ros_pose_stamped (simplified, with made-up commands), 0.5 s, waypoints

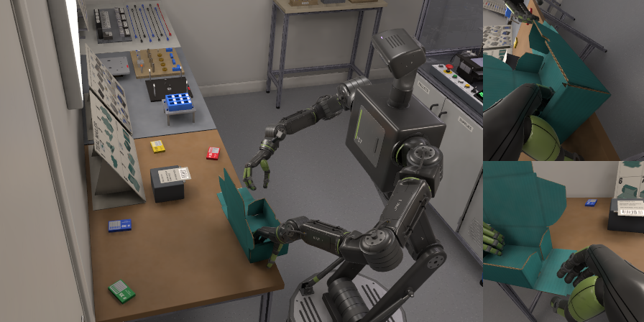R 382 -201 63, 0 69 -73, 100 3 3, 29, tips 14 26 124, 22 70 126, 5 70 125, -12 70 122, -27 73 110. L 458 93 20, 38 7 -92, -8 100 5, 83, tips 15 1 125, 21 -100 125, 4 -94 125, -12 -94 122, -27 -95 107. Base. Camera 898 1187 1278, -24 -76 -60, -96 27 4
right_pose: {position: {x: 0.3819, y: -0.2014, z: 0.0630}, orientation: {x: -0.642, y: -0.672, z: -0.267, w: 0.254}}
right_gripper: {position: 0.0291}
right_thumb: {thumb_x: 0.0143, thumb_y: 0.0261, thumb_z: 0.1238}
right_index: {index_x: 0.0221, index_y: 0.0705, index_z: 0.1257}
right_middle: {middle_x: 0.0047, middle_y: 0.0698, middle_z: 0.1249}
right_ring: {ring_x: -0.0124, ring_y: 0.0697, ring_z: 0.1220}
right_little: {little_x: -0.0274, little_y: 0.0730, little_z: 0.1097}
left_pose: {position: {x: 0.4585, y: 0.0931, z: 0.0199}, orientation: {x: -0.032, y: 0.980, z: 0.031, w: 0.193}}
left_gripper: {position: 0.0832}
left_thumb: {thumb_x: 0.0152, thumb_y: 0.0012, thumb_z: 0.1247}
left_index: {index_x: 0.0209, index_y: -0.0995, index_z: 0.1248}
left_middle: {middle_x: 0.0042, middle_y: -0.0945, middle_z: 0.1252}
left_ring: {ring_x: -0.0122, ring_y: -0.0943, ring_z: 0.1219}
left_little: {little_x: -0.0275, little_y: -0.0955, little_z: 0.1068}
base: {forward: 0.0000, left: 0.0000, turn_left: 0.000}

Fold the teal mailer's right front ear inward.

right_pose: {position: {x: 0.3834, y: -0.2249, z: 0.0629}, orientation: {x: -0.685, y: -0.688, z: -0.213, w: 0.110}}
right_gripper: {position: 0.0508}
right_thumb: {thumb_x: 0.0149, thumb_y: 0.0152, thumb_z: 0.1245}
right_index: {index_x: 0.0213, index_y: 0.0788, index_z: 0.1256}
right_middle: {middle_x: 0.0039, middle_y: 0.0782, middle_z: 0.1255}
right_ring: {ring_x: -0.0124, ring_y: 0.0796, ring_z: 0.1221}
right_little: {little_x: -0.0273, little_y: 0.0811, little_z: 0.1087}
left_pose: {position: {x: 0.4557, y: 0.0969, z: 0.0068}, orientation: {x: -0.027, y: 0.980, z: 0.054, w: 0.187}}
left_gripper: {position: 0.0802}
left_thumb: {thumb_x: 0.0153, thumb_y: 0.0007, thumb_z: 0.1249}
left_index: {index_x: 0.0269, index_y: -0.0932, index_z: 0.1256}
left_middle: {middle_x: 0.0043, middle_y: -0.0954, middle_z: 0.1251}
left_ring: {ring_x: -0.0122, ring_y: -0.0950, ring_z: 0.1217}
left_little: {little_x: -0.0273, little_y: -0.0947, little_z: 0.1070}
